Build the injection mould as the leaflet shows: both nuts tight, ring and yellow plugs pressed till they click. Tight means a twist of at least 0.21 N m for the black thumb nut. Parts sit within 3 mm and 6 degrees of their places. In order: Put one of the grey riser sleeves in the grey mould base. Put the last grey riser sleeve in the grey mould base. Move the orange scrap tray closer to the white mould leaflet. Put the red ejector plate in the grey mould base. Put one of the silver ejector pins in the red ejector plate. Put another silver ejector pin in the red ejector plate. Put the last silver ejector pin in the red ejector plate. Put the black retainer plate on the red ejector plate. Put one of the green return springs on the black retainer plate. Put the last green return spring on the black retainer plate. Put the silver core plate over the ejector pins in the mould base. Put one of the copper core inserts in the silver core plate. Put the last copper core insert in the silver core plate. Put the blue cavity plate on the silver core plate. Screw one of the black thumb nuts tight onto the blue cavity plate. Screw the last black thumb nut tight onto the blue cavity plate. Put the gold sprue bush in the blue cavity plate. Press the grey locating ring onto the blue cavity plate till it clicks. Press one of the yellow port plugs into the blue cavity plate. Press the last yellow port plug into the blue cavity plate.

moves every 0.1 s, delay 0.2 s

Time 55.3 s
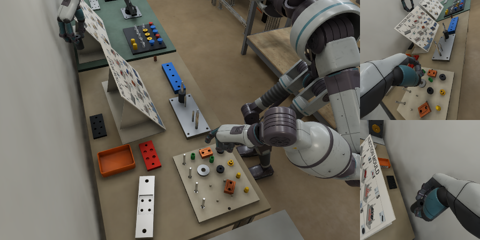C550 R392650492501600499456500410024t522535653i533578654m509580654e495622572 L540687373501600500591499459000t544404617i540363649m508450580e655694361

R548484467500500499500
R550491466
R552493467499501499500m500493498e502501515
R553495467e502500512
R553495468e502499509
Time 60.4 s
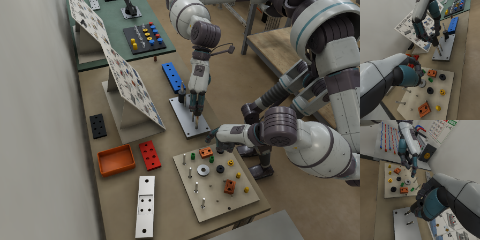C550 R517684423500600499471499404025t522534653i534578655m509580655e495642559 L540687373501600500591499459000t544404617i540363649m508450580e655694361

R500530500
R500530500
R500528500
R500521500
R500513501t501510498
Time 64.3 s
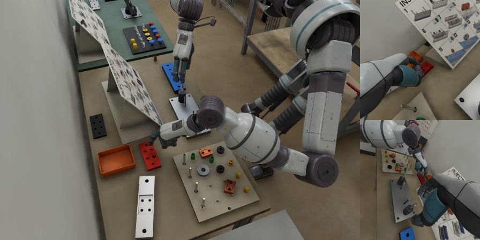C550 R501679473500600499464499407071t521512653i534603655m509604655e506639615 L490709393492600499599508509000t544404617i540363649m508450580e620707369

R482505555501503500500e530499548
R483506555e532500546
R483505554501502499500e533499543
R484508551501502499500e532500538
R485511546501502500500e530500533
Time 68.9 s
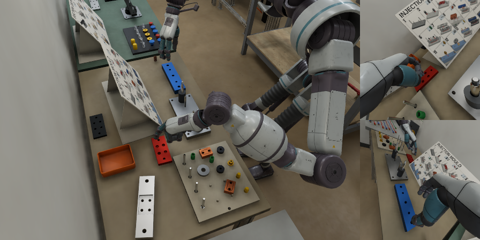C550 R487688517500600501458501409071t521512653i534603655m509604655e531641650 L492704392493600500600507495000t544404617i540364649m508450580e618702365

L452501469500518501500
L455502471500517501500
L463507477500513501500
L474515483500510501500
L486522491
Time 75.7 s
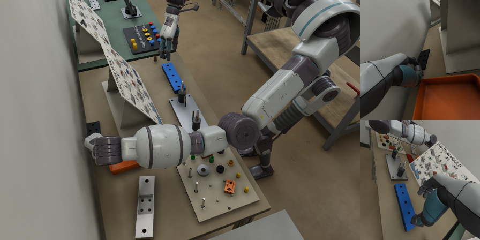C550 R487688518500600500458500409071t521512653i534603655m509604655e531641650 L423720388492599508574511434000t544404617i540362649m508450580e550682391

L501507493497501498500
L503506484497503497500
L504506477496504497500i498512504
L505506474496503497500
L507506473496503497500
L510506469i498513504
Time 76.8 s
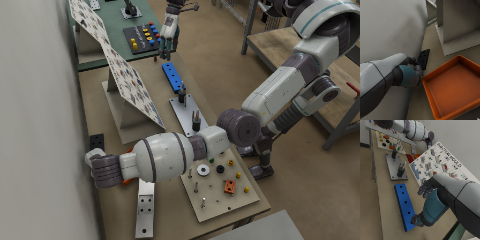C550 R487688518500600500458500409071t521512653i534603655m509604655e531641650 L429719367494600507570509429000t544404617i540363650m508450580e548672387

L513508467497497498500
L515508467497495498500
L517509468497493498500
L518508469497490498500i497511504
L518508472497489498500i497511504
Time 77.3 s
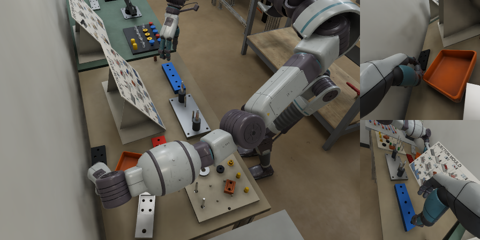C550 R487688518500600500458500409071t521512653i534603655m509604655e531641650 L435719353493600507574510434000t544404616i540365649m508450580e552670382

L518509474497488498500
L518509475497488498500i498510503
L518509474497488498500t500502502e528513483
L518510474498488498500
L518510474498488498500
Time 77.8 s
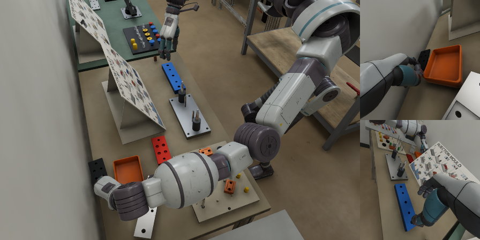C550 R487688518500600500458500409071t521512653i534603655m509604655e531641650 L444719341492600505586509449000t544403616i540365650m508450580e565678374

L518510475498488498500t500502502i497510504
L517509475498488498500t499500500i497510504
L517509475498488498500t500499499
L517509478498489497500
L517509485499491497500
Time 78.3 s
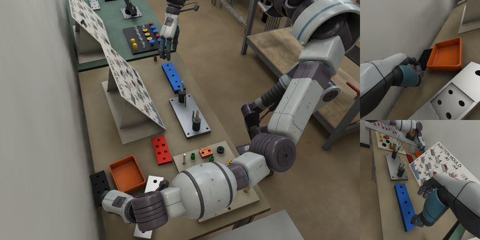C550 R487688518500600500458500409071t521512653i534603655m509604655e531641650 L452719330490599504594511467000t544405618i541364650m508450580e577682368

L516509493499492497500i496511503
L517508499498494497500
L517508505498495496500
L517508506499496496500
L517508507499496497500i500512504
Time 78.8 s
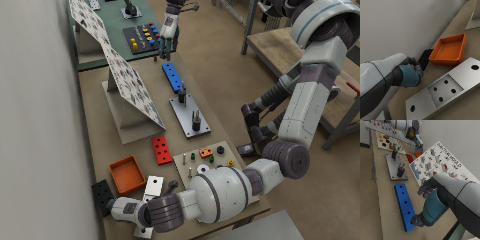C550 R487688518500600500458500409071t521512653i534603655m509604655e531641650 L459719327489599503597511478000t544404617i537363649m508450580e589687364

L517508508499496497500
L517508508499497496500i501511504
L516508508499497496500i502512504
L515508508499497496500
L514508508499497496500i503512504
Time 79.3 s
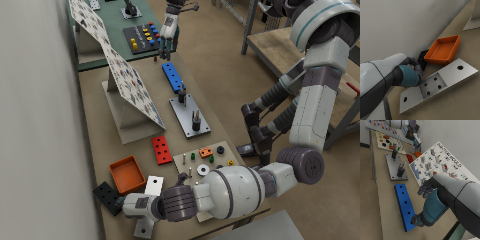C550 R487688518500600500458500409071t521512653i534603655m509604655e531641650 L467720331489599502598512486000t544404617i537363650m508450580e601691362

L511502506
L506492503
L502481501500501497500i502511503
L500472500i500507502e495484492
L500469500i500494498
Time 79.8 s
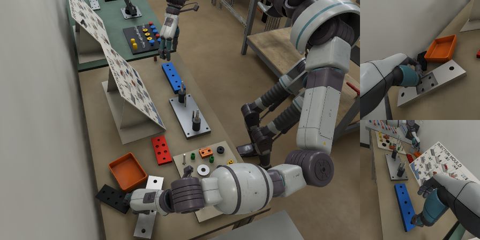C550 R486688517500600501458501409071t521512653i534603655m509604655e531641650 L471716333491600501599510489000t544404617i540374653m508450580e605690360

L501473500i499490497
L501482500i500489496
L500492500i500494498
hold
hold
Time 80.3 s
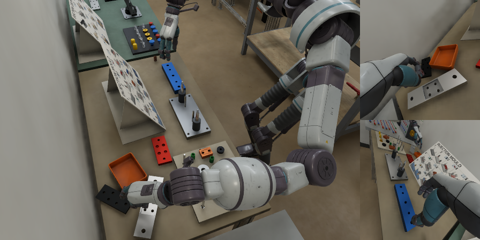C550 R487688517500600501458500409071t521512653i534603655m509604655e531641650 L471705333491600501599509488000t544404617i540365650m508450580e604685357

hold
hold
L501511500
L502524499500500499500
L502535500
L501534500
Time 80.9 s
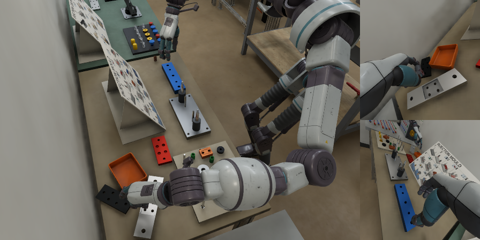C550 R487688518500600500458500409071t521512653i534603655m509604655e531641650 L471709333492600501599508488000t544404617i540364650m508450580e605686358

L501527500
L501518500
L500509500
L500508500
L503507498i499502501
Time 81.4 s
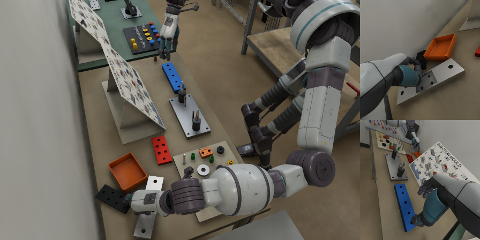C550 R487688518500600500458500409071t521512653i534603655m509604655e531641650 L472719333491600501599509488000t544404617i541362649m508450580e607690360

L506507495
L509506493i499504501
L510505492
L509505492i498508503
L508503494
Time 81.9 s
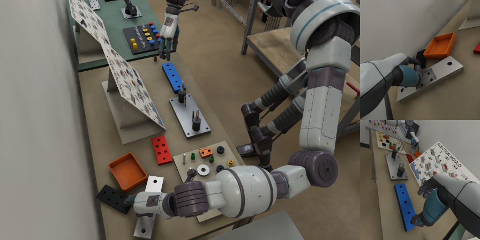C550 R487688518500600500458500409071t521512653i534603655m509604655e531641650 L475720331490599502599510488000t544404617i541359647m508450580e609690359

L505494496
L503482498i498508503
L500471499i498508503
L500466500i500501500
L500469500i501498499
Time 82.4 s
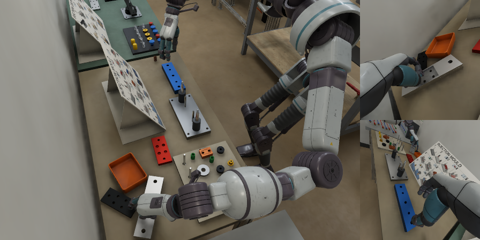C550 R486688517500600501458501409071t521512653i534603655m509604655e531641650 L477714329492600501599508488000t544404617i539367650m508450580e610687357

L500476500i501496499
L500487500
hold
hold
hold
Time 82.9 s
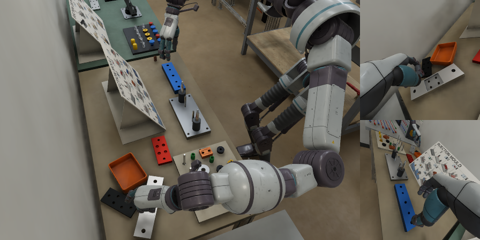C550 R486688517500600501458501409071t521512653i534603655m509604655e531641650 L477704329492600501599508488000t544404617i540364650m508450580e609683355

hold
Lt500502503m500500501
Lt498519519i498502502m500502514
Lt492553537i496505504m499487549
Lt484584535i494509504m500448569
Lt481588517i495505502m501422557
Lt485558502m502432527
Lt491532495
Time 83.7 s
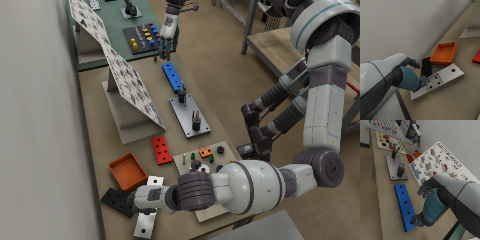C550 R486688517500600501458501409071t521512653i534603655m509604655e531641650 L477704329492600501599508488047t534466656i535370653m506425642e609683355

Lt496513497m501487499
Lt498508498
L499500501500499500500t499499500i500505501m500501500
L494499508501495500500t499495501m500502500
L488499518501491499500t500491503i500506502m500504501
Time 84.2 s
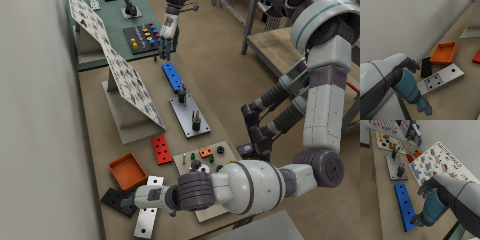C550 R486688517500600501458501409071t521512653i534603655m509604655e531641650 L477704329492600501599508488119t522513652i533370653m509371654e609684355

L481498529501486498500t500499500i500501500m500502500
L477497536500482498500
L475497540500480498500
L474498540500480498500
L474498539501480498500
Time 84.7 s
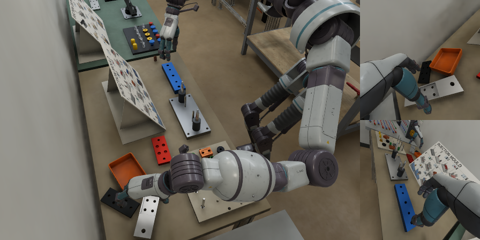C550 R486688517500600501458501409071t521512653i534603655m509604655e531641650 L469703341495600501599505510113t521509653i533376654m509375655e602687359

L474498540500480497500
L475497539500481497500
L477497536499482498500
L481498530499485498500
L484500525499488498500t500501500
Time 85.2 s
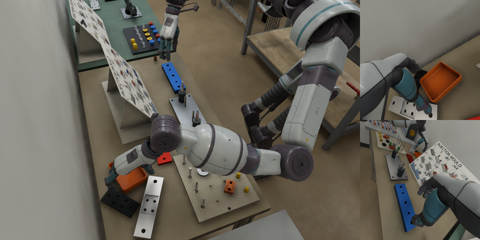C550 R486688517500600501458501409071t521512653i534603655m509604655e531641650 L456702360498600501590501543113t522508653i533375654m509375655e585691368

L489502517500492499500
L493505511500495499500
L497504505
L498501502500499500500
L500500500
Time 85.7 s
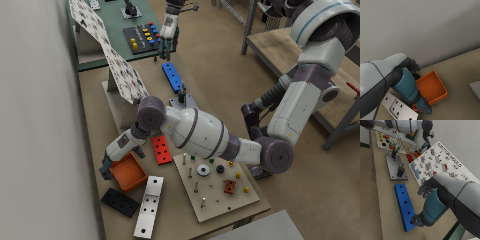C550 R486688517500600501458501409071t521512653i534603655m509604655e531641650 L450703370500600501581499558114t521509653i533375654m509375655e577693374

hold
hold
L500515500499500500500
L499528500t500498500i500503500m500502500
L499532500t500495500i500507500m500505500
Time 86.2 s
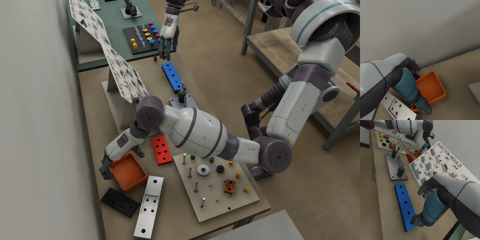C550 R487688517500600501458500409071t521512653i534603655m509604655e531641650 L450704370500600500581500558114t521509653i533375654m509374655e577693375

L499522499500500501500t500492500i500509500m500508500
L500512500t500490500m500510500
L501505500t500496500i501506500m500510500
Lt500503500i501501500m500505500
Lt500496501i500503501m500501500
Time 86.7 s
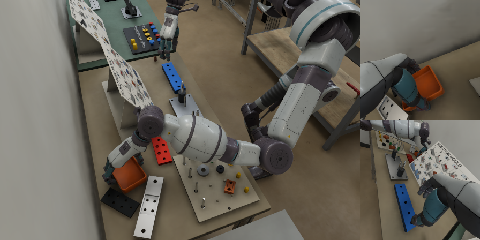C550 R487688517500600501458501409071t521512653i534603655m509604655e531641650 L450714370500600500581500558097t522501653i533384654m509384655e580697376

Lt500486501i499505501m500502500
Lt500479501i499509501m500505500
Lt500480501m500507500
Lt501482501i500510501
hold
hold
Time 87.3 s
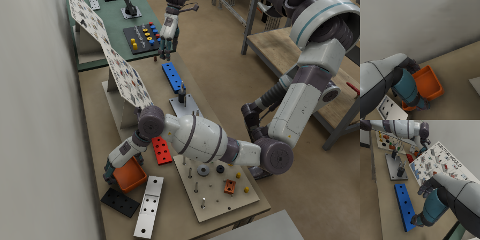C550 R487688517500600501458501409071t521512653i534603655m509604655e531641650 L450714370499600500581501558095t521500653i534385655m509384655e580697376

L500493500
L500487500
L500482500
L500483500
L500488500
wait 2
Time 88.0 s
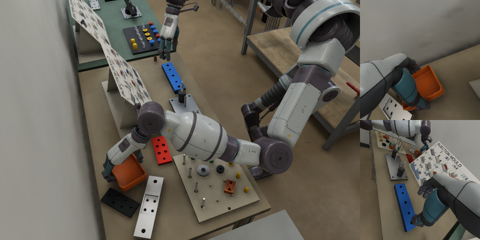C550 R486688517500600501458501409071t521512653i534603655m509604655e531641650 L450708370499600500581501558095t521500653i534385655m509384655e578695375

hold
hold
L499500502500505500500e502496496
L498499503500510500500
L497499503500515500500
L496500505500519500500
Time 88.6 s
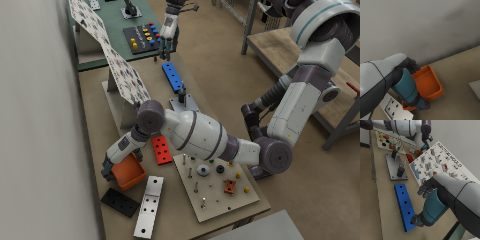C550 R486688517500600501458501409071t521512653i534603655m509604655e531641650 L450708370500600500584500555095t521500653i534385655m509384655e579694374

L496500505500520500500
L496499505500521500500
L496499505500521500500
L496499505500521501500
L496500506501520501500
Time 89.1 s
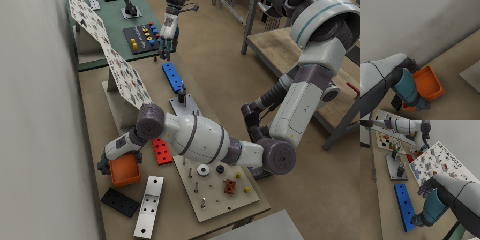C550 R486688517500600501458501409071t521512653i534603655m509604655e531641650 L448708373500600499597500525095t521500653i534385655m509384655e580692372

L496500505501520500500
L496499506501521500500
L496499505500521500500
L496500506500520500500
L496499506500520500500
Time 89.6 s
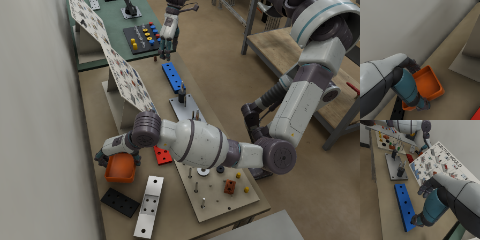C550 R486688517500600501458501409071t521512653i534603655m509604655e531641650 L446708375500600499599500489095t521500653i534385655m509384655e578689371

L496500506501520500500t502483501m499508500
L496499505501521500500
L496500505500521500500
L496500505500520500500
L496499506500520500500
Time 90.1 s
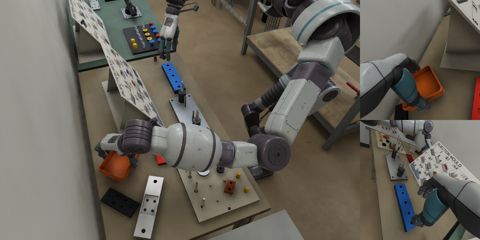C550 R486688517500600501458501409071t521512653i534603655m509604655e531641650 L444708378500600500589500454095t522500653i534385655m509385655e571685374

L495499506500520500500
L496499506500521499500
L496500506500521499500
L496499505500520500500
L496500506500519500500
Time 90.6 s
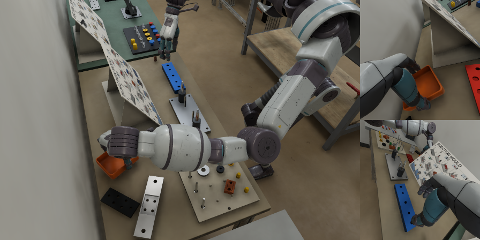C550 R486688517500600501458501409071t521512653i534603655m509604655e531641650 L442708381500600500567500426095t522500653i534385655m509385655e561679378

L497500505499517499500
L497502505499514499500
L498509503500509500500
L499516501500505500500
L500518500
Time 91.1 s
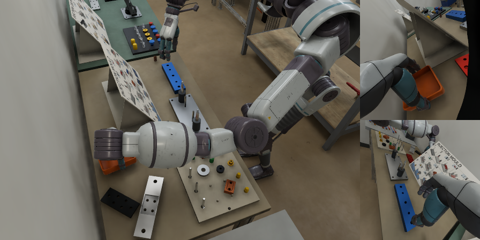C550 R486688517500600501458501409071t521512653i534603655m509604655e531641650 L440708383499600500543500410095t522500653i534385655m509385655e552674383

L500512500t500487501i500508501m500505500
L500506500t500496500i500503500m500502500
Lt500501500i500499500m500499500
hold
Li500499500m500499500
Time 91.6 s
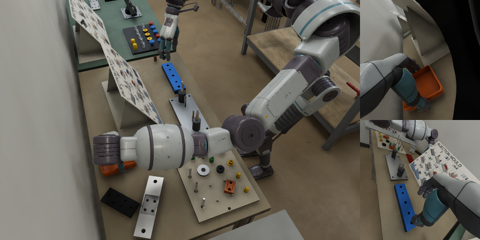C550 R486688517500600501458501409071t521512653i534603655m509604655e531641650 L440714383500600500540500408096t522501653i534385655m509385655e552675385

Lt500500501i500499500m500499500
Lt500502500i500497500m500497500
Lt500506500i500493500m500493500
Li500494500m500494500
Lt499503500i500497500
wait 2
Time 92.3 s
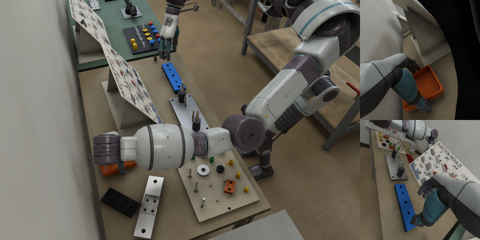C550 R486688517500600501458501409071t521512653i534603655m509604655e531641650 L440715383500600500540500408111t522508653i534376655m509377655e552675385

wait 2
L500486500
L501473500500499500500t500499500i500502500m500501500
L506467501500494500500t500496500i500505500m500505500
L513474503500488500500t500492500i500508500m500508500
L518485504501483500500t500490500i500510500m500511500e532517478
L520495504501481500500t500490500i500511500m500511500
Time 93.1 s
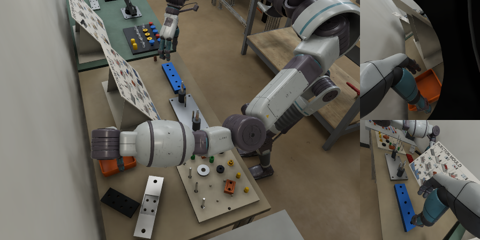C550 R486688518500600500458500409071t521512653i534603655m509604655e531641650 L441705384500600499545499411105t522505654i534380655m509380655e555675381

L520502504501480500500t500490500i500511500m500511500
L520502505501480500500t500491500i500505500m500505500
L520502505501480500500t500497500i500504500m500505500
L520502505501480500500t500498500
L520502505501480500500t500502500i499500500m500501500
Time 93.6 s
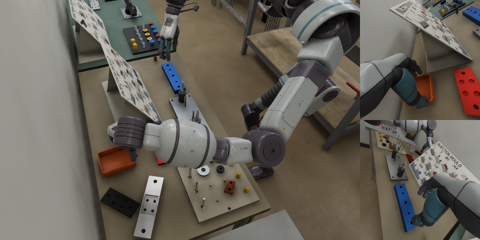C550 R486688517500600500458500409071t521512653i534603655m509604655e531641650 L451703386500600499572500431076t522490654i534394655m509394655e573685372

L520502505501480500500t500493500i500504500m500503500
L520502505500480500500t500501500i500501500m500501500
L520502505500480500500t500498500
L520501505500480500500m500499500
L520503505500481500500i500499500
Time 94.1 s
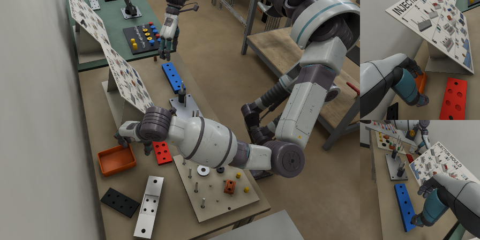C550 R486688517500600500458500409071t521512653i534603655m509604655e531641650 L461704389500600499592500460070t522488654i534397655m509397655e588690366

L520502505500481500500
L520502505501480500500
L520502505500480500500
L519502505500480500500
L518502506500482500500
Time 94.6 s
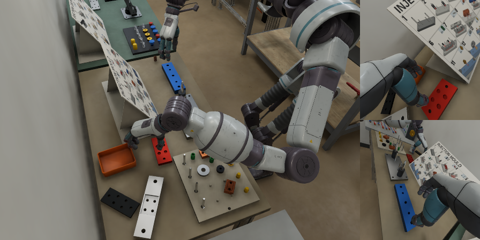C550 R486688517500600500458500409071t521512653i534603655m509604655e531641650 L471705392500600500600500494071t522488654i534397655m509396655e600694364

L517502505500483499500
L515503504500486499500
L512503503500488499500
L508504503500492500500
L505505502500495500500
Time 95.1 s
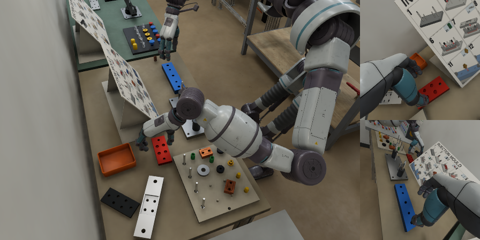C550 R486688517500600500458500409071t521512653i534603655m509604655e531641650 L479706394499600500597501523071t522488654i534396655m509396655e605697365

hold
L500501500500499499500
hold
L500500500
hold
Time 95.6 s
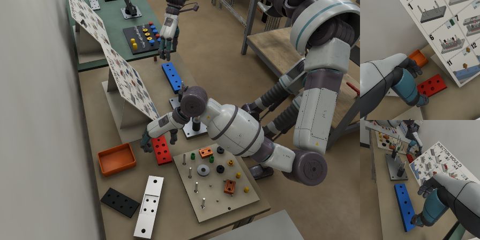C550 R487688517500600501458501409071t521512653i534603655m509604655e531641650 L481707395500600500595500530071t522488654i534396655m509396655e605698365

hold
hold
L500514504
L500526507499501499500i500502500m500502500
L500530507t500496500i500505500m500505500
L499521503m500505500
